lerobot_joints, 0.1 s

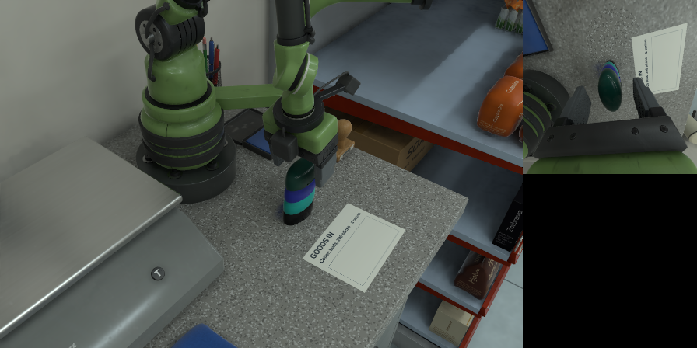R joints -46 34 137 50 17 34, 126 185 106, -15 15 -98, 71 71 0, 68. Camera 675 56 578, -74 9 -66, 11 99 0
{"j1.pos": -46.2, "j2.pos": 34.1, "j3.pos": 136.9, "j4.pos": 50.1, "j5.pos": 17.2, "j6.pos": 33.5, "grip.pos": 72}

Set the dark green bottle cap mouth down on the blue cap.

{"j1.pos": -46.0, "j2.pos": 23.4, "j3.pos": 135.8, "j4.pos": 25.0, "j5.pos": 27.4, "j6.pos": 54.4, "grip.pos": 72}
